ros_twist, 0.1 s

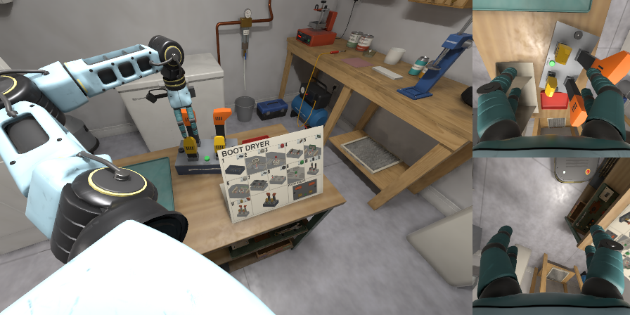R 381 -260 383, 0 0 -100, 0 100 0, 112, tips 19 -66 131, 19 66 131, -19 66 131, -19 -66 131. L 363 515 305, 4 1 -100, 48 87 2, 103, tips 19 60 132, 19 -59 132, -19 -60 132, -19 60 132. Base. Head 42 48. Camera 111 54 673, 49 45 -74, 67 -74 0

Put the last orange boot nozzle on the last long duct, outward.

right_twist: {linear: {x: 0.000, y: 0.000, z: 0.000}, angular: {x: 0.00, y: 0.00, z: 0.00}}
right_gripper: {position: 0.112}
right_thumb: {thumb_x: 0.000, thumb_y: 0.000, thumb_z: 0.000}
right_index: {index_x: 0.000, index_y: 0.000, index_z: 0.000}
right_middle: {middle_x: 0.000, middle_y: 0.000, middle_z: 0.000}
right_ring: {ring_x: 0.000, ring_y: 0.000, ring_z: 0.000}
left_twist: {linear: {x: -0.186, y: 0.026, z: -0.024}, angular: {x: -0.03, y: -0.06, z: 0.57}}
left_gripper: {position: 0.109}
left_thumb: {thumb_x: 0.000, thumb_y: 0.000, thumb_z: 0.000}
left_index: {index_x: 0.000, index_y: 0.000, index_z: 0.000}
left_middle: {middle_x: 0.000, middle_y: 0.000, middle_z: 0.000}
left_ring: {ring_x: 0.000, ring_y: 0.000, ring_z: 0.000}
cmd_vel: {linear: {x: 0.000, y: 0.000}, angular: {z: 0.00}}
head: {pan: 0.00, tilt: 0.00}
